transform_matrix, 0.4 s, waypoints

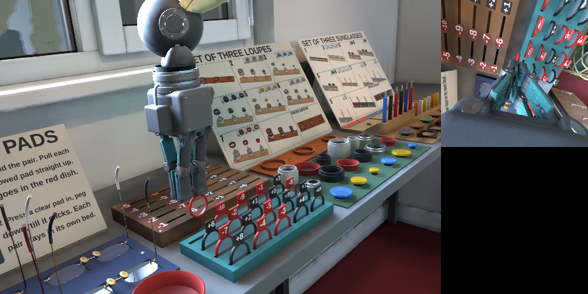R 591 91 71, 0 0 -100, -99 10 0, 3. Camera 198 463 294, 63 -72 -30, -77 -64 -8
matrix: -0.103 -0.995 -0.001 0.591 -0.995 0.103 -0.001 0.091 0.001 0.001 -1.000 0.071; gripper: 0.003

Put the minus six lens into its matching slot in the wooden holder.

matrix: -0.103 -0.995 -0.002 0.630 -0.995 0.103 -0.003 0.036 0.003 0.002 -1.000 0.076; gripper: 0.000
